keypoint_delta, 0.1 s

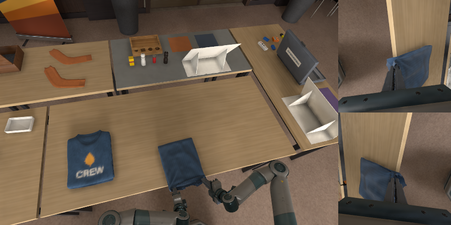R 313 1215 197, -29 79 54, 23 60 -77, 4. L 123 1217 136, -5 79 61, -23 -60 76, 4. Base. Camera 1253, 6 86 50, 100 -7 0

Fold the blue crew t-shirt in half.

R501500500496491512503509489 L500500500499497503501503495 B500500500
